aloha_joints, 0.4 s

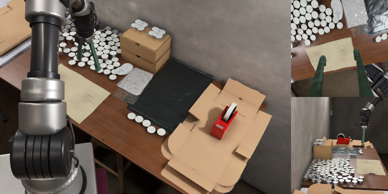R joints 8 47 -8 91 9 41 29, 607 -129 182, 2 0 -100, -75 -66 -2, 96. Torso joints 263. Camera -337 -128 1042, 63 -18 -76, -20 -98 7
[0.136, 0.824, -0.135, 1.581, 0.165, 0.711, 0.498, 1.00, 0.263]

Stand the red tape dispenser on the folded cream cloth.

[0.349, 0.774, -0.125, 1.700, 0.147, 0.624, 0.293, 1.00, 0.263]
